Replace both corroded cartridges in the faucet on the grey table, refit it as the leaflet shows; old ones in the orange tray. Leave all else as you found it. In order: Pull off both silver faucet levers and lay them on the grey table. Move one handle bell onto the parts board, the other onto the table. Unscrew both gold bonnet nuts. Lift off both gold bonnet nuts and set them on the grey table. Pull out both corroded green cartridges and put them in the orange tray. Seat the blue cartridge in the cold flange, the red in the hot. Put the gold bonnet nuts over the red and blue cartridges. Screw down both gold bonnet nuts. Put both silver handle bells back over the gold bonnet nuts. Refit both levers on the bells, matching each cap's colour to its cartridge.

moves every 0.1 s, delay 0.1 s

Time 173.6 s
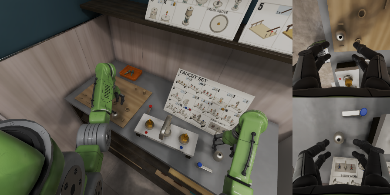C549 R593676321499600500409499541059t519463647i518538647m482538647r482462647e561635255 L449671383500600499556501583060t519538647i518462647m482462647r482538646e453616307 E520549

R503526498 L494533501502488500500
R501516499 L498521499502494500500
L501510498
R499501499
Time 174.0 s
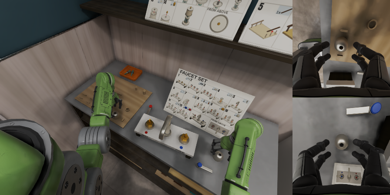C549 R595686320500600500409500542059t519463647i518538647m482538647r482462647e561640253 L446684384500600500542500591060t519538647i518462647m482462647r482538646e452622307 E520549

hold
hold
R500507499t500503500i500497500m500497500r500503500 L500506500t499497500i500503500m500503500r500497500
R499514498t500505500i500495500m500495500r500505500 L500513500t499495500i500505500m500505500r500495500
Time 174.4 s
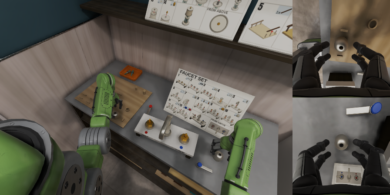C549 R595687321500600500409500542059t519463647i518538647m482538647r482462647e561640253 L447684384500600500542500591060t519538647i518462647m482462647r482538646e452623307 E520549

R499520498t500505500i500495500m500495500r500505500 L500520499t500495500i500505500m500505500
R500523499t500506500i500495500m500495500r500505500 L500523498t500494500i500505500m500505500r500495501
R500519499t500506500i500495500m500495500r500505500 L500519498t500494500i500506500m500505500r500495500
R500512499t500506500i500495500m500495500r500505500 L500511499t500494500i500506500m500505500r500495500
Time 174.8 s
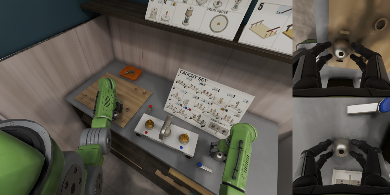C549 R595697320500600499409500542044t519471647i518531647m482531647r482469647e560643252 L447694384500600500542500591045t518530647i518469647m482469647r482532647e452626307 E520549

R500505499t500506500i500495500m500495500r500505500 L500505499t500494500i500506500m500505500r500495500
Rt500506500i500495500m500495500r500505500 Lt500494500i500506500m500505500r500495500
Rt500506500i500495500m500495500r500505500 Lt500494500i500506500m500505500r500495500
Rt500506500i500495500m500495500r500505500 Lt500499500i500506500m500505500r500495500
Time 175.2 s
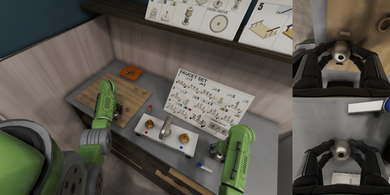C549 R595698320500600500409500542032t519478647i518525647m482526647r482475647e560643251 L447696384500600500542500591032t518523647i518475647m482475647r482526647e452626307 E520549

Rt500500499i500495500m500499500r500505500 Li500501499m500502500r500495500
Rt500503498i500498499m500498499r500502499 Lm500500499r500495500
Rt500510497i500489497m500488497r500510497 Lt500490497i500511496m500509497r500492497
Rt500517495i500480493m500479493r500519493 Lt500485495i500519494m500518494r500485494
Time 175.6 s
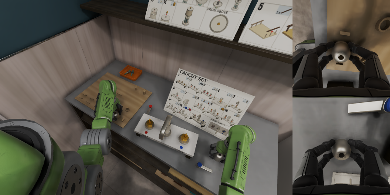C549 R595698320500600500409500542030t519478647i518524647m482525647r482476647e560643251 L447696384500600500542500591033t518524647i518475647m482475647r482523647e452626307 E520549

Rt499519493i500474490m500473490r500525490 Lt500485495i500521494m500520494r500483494
Rm500474490
R500498499 L500497499
R500496499r500523491 L500495499m500518494
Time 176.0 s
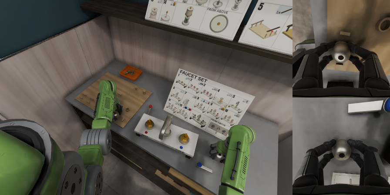C549 R595698320500600500409500542026t519481647i518523647m482524646r482478646e560643251 L447695384500600500542500591029t519521647i518477647m482477646r482522646e452626307 E520549

R500489499m500475490 L500488499
R500481499500498500500 L501478498
R497466500500492500500 L506461496
R492453501500486501500 L512448493t500485494i500522492m500520493r500481493
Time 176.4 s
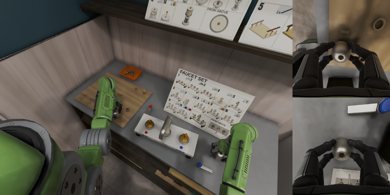C549 R594690320500600500407500537026t519481647i518523647m482524646r482478646e560641252 L447686383500600500542500591028t519521647i518477647m482477646r482522646e452624306 E520549

R485447504500483500500 L523446489t500483494i500524491m500523492r500479492
R478449507500482500500 L533451484t500481493i500527489m500525490r500477491
R469454511500482501500 L542458479
R462460514499482501500 L548466476
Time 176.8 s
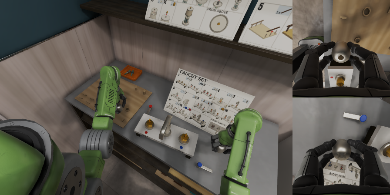C549 R587671323501600501401501515026t519481647i518522646m482524646r482478646e560636255 L458667379500600501542499591028t519521647i518477647m482478646r482522646e455620303 E520549

R456468516499481500500 L553475475t499482493
R451474517499481500500 L555481474
R448482518500482501500 L556487473
R448489518500482501500 L556492473
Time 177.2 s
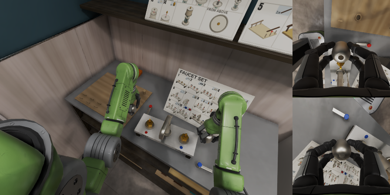C549 R568658330501600500401501488025t519481647i518522646m482524646r482478646e555625259 L480658369500600501542499591028t519521647i518477647m482478646r482522646e463617297 E520549

R453497516500484501500 L551499475
R462503513500487501500 L543504478
R477508508501492501500 L528509485
R490509503501496501500 L513510493
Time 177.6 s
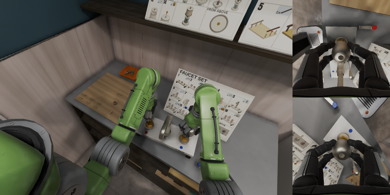C549 R549659337500600500406500466025t519481647i518522646m482524646r482478646e548623265 L501659359499600501542500591028t519521647i518477647m482478646r482522646e470618292 E520549

R497506499 L504506497
hold
hold
hold
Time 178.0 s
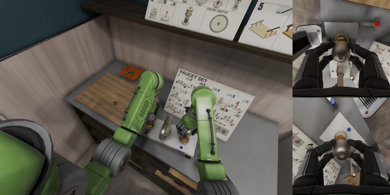C549 R548660337500600500406500465025t519481647i518522646m482524646r482478646e548625264 L502660359500600500542500591028t519521647i518477647m482478646r482522646e470620292 E520549

R502507499 L499507499
R503516499e501506497 L499516499
R502521499 L500521499
R500521499 L500522499
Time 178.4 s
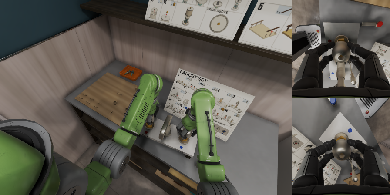C549 R549665337500600500406500465025t519481647i518522646m482524646r482478646e549626264 L502665359500600500542500591028t519521647i518477647m482478646r482522646e470622291 E520549

R500519499 L500519499
R500514498 L500515499
R500507498 L500507499
hold
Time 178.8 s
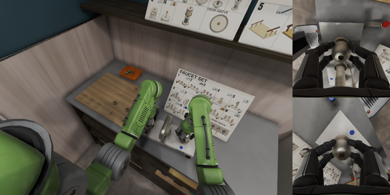C549 R549673337500600500406500465025t519481646i518522646m482524646r482478646e549630262 L502673359500600500542500591028t519521647i518477647m482478646r482522646e469626291 E520549

hold
Li501526489m501524490r501476490
R500500499 L500500499
R500505499 L500505499
R500510499 L500509499
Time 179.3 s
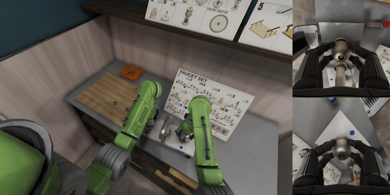C549 R549673337500600500406500465025t519481646i518522646m482524646r482478646e549631262 L502674359500600500542500591028t519521647i518478647m482478646r482522646e469627290 E520549

R500510499 L500510499
R500507499 L500508499
R500504499
L499500498
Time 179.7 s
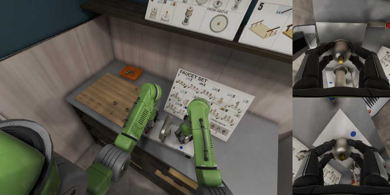C549 R549677337500600500406500465021t519483646i518520646m482522646r482480646e549633262 L502678359500600500542500591024t519519646i518479646m482479646r482520645e469629290 E520549

Li501524491m501522492r501478492
Rm500477491
Ri500480491 L500501499i500524490m500522491r500479491
Rt499506497i500487495m500485495r500515495 Lt499491497i500516494m500514495r500487495
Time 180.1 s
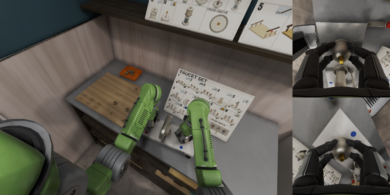C549 R549677337500600500406500465018t519485645i518519646m482522646r482479646e549633262 L502677359500600500542500591024t519519646i518479646m482479646r482520646e469629290 E520549

R500501498500499500500t499492500i500502499m500499499r500500499 L500501499500499500500t499504499i500501498m500500499r500501499
Rt499483502i500513501m500510501r500489501 Lt499513501i500490501m500489501r500512501
R500500499499500499500t499482502i500515502m500511501r500488501 L500501499500500500500t499513501i500487501m500487501r500513501
Rt500489501i500515501m500512501r500488501 Lt500511501i500488501m500488501r500512501
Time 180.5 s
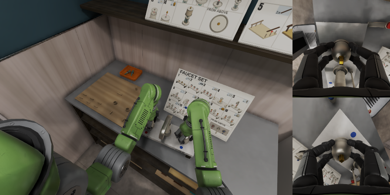C549 R549678337500600500407500464036t519473646i518526646m482527646r482473646e549633262 L502678359500600500541500591038t518528646i518474646m482474646r482527646e469629290 E520549

R499499500500500500500t500497500i500505500m500505500r500495500 Lt500503500i500495500m500495500r500505500
Rm500501500r500499500 Lm500499500r500501500
R500497498r500501500 L499497498i500501500r500499500
R500490498i500499500 L500489498m500501500
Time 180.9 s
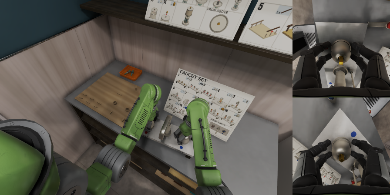C549 R548678337500600500407500465051t519467647i518534647m482534647r482466647e549633262 L502678359500600500542500591052t518534647i518466647m482466647r482534646e469629290 E520549

R500482499i500499500 L500479500500499500500
R502472496501495500500 L500466505500491499500
R506467491502489501500 L500459513500479499500
R516472476503478502500 L501465531499467498500
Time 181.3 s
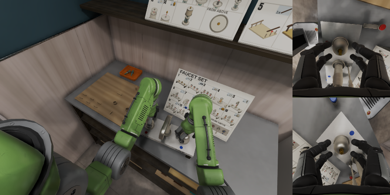C549 R550667336499600502409500458051t519467647i518534647m482533647r482467647e549629261 L502665362501600500528499596051t518534647i518467647m482467647r482533647e470623294 E520549

R526482462504469503500 L501479548499458496500
R532498455504464504500 L501496557500453496500
R533512454503463504500 L501512558502452496500
R530527457502468503500e500503460 L500528552503452497500
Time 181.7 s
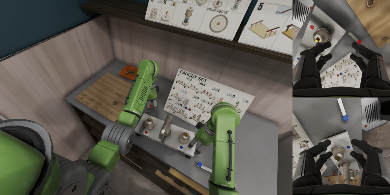C549 R560663321493600506435500424051t519467647i518533647m482533647r482467647e552631250 L502661381505600501471501596051t518534647i518467647m482467647r482533647e473619309 E520549

R524539463501476502500e496499464 L499540542504452497500e501503515
R516545474500487501500e497500482 L500547528505455496500e500509508
R509544484 L500548515505460497500
R504534492 L500538506504473498500
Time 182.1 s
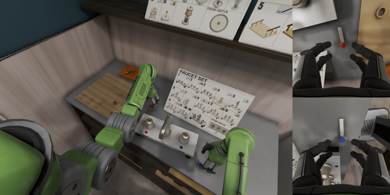C549 R569679308487599504460499408050t519467647i518533647m482533647r482467647e551632235 L502678398506600508417500556051t518534647i518467647m482467647r482533647e474619319 E520549

R502521497501500499500 L501525502503487499500
R500510499 L501513499
hold
hold
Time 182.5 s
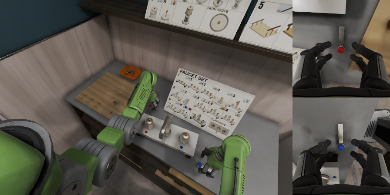C549 R570687307488599505460500408050t519467647i518533647m482533647r482467647e550635232 L502687399505599511408500540051t518534647i518467647m482467647r482533647e474623318 E520549

hold
R500505499t500503500i500497500m500497500r500503500 L500505500t500497500i500503500m500503500r500497500
R500512500t500505500i500495500m500495500r500505500 L500512500t500495500i500505500m500505500r500495500
R501518500500499500500t500506500i500495500m500495500r500505500 L500517500500501500500t500495500i500505500m500505500r500495500
